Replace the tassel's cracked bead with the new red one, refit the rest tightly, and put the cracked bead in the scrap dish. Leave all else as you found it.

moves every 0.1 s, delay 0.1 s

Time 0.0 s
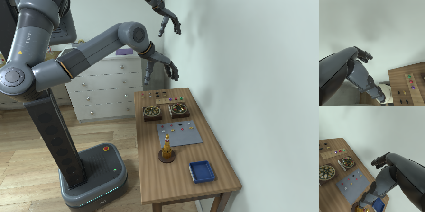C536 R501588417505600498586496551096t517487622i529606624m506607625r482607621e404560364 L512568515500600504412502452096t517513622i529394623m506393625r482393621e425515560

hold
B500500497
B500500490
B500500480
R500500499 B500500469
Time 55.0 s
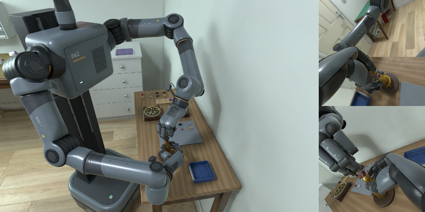C536 R509651385477529593597497525016t516529624i525561624m506561624r486543557e415622357 L511636386501600496565502576009t517466624i525440624m506442625r487458557e518549481

Lt500502500i500498500m500497500
Lt500505500i501494500m500492500r500500502
Lt500506500i501493500m500492500r500501505
Li500496500r500502506
Lr500502506
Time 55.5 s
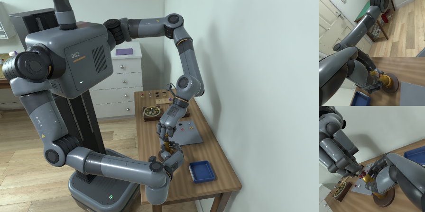C536 R509651385477529593597497525016t516529624i525561624m506561624r486543557e415622357 L511636386501600496565502576022t517472624i525433624m506434625r487459561e518549481

L500500500500503500500r500500505
L500500500500522500500r500500504
L501500500500542500500
L501500499500551500500
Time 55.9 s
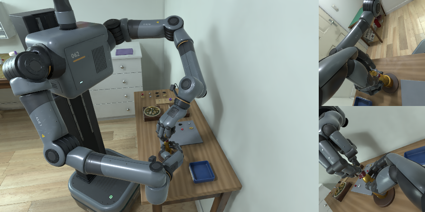C536 R509651385477530593597497525016t516529624i525560624m506561624r486543557e415622357 L511636385500600496586502552023t517473624i525434624m506434625r487460566e518553475

L500501499500553500500
L499500499501553500500
L500499499501553499500
L500500499500554499500e479498453
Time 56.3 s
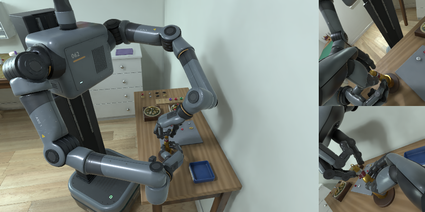C536 R509651385477529593597497525016t516529624i525560624m506561624r486543557e415622357 L509636382497600496597502475023t517473624i525434624m506434625r487460566e512557455

Rt502531488 L500500499501553500500
L500499499501553499500
L500499499500553499500
L499500500501553499500
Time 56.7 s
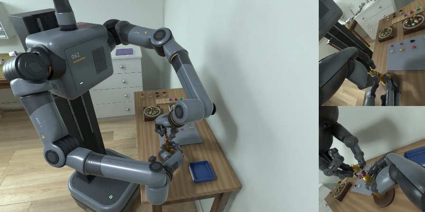C536 R509651385477529593597497525015t516529624i525560624m506561624r486543557e415623357 L507636382495600499549501413023t517473624i525434624m506434625r487460566e503555440

L499500500501553499500
L500500499500553499500
L500499499500553499500
L499499500501552499500e494469501
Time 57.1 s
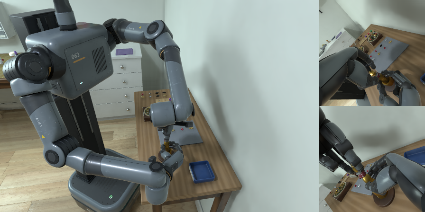C536 R509651385477529593597497525015t516529624i525560624m506561624r486543557e415623357 L504636384497600502471501404023t517473624i525434624m506434625r487460566e500545437

L499499500501552500500
L499500500500552500500
L500500501500552500500
L500499501500552500500
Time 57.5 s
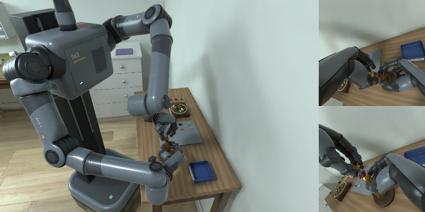C536 R509651385477529593597497525015t516529624i525560624m506561624r486543557e415623357 L504636387500600504411502454023t517473624i525434624m506434625r487460566e499532442

L499499501500551500500
L499500501500551500500
L499500501500548500500e506482526
L500500501500530500500
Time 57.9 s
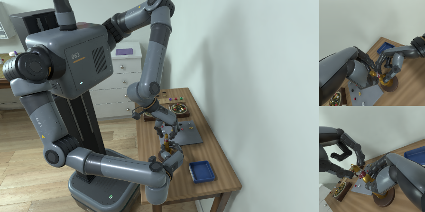C536 R509651385477529593597497525015t516529624i525560624m506561624r486543557e415623357 L506636389503600503404502530023t517473624i525434624m506434625r487460566e502523453

hold
hold
hold
hold
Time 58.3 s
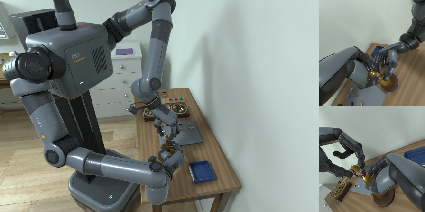C536 R509651385477529593597497525015t516529624i525560624m506561624r486543557e415623357 L506636389503600503407502538023t517473624i525434624m506434625r487460566e502522454

hold
L500500500499498500500t500495500i500504500m500505500
L499499500500497500500
L499499500500497500500m500505500
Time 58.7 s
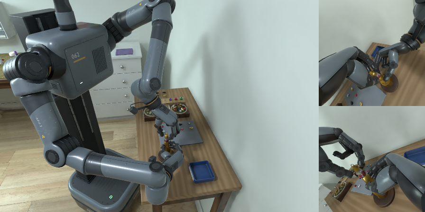C536 R509651385477529593597497525015t516529624i525560624m506561624r486543557e415623357 L506636389503600503407502535016t517470624i525437624m506437625r487460566e502522454

L500500500t500496500i500504500m500505500
Lt499496500i500504500m500505500
Lt499496500m500505500
Lt500501500i500504501m500501500
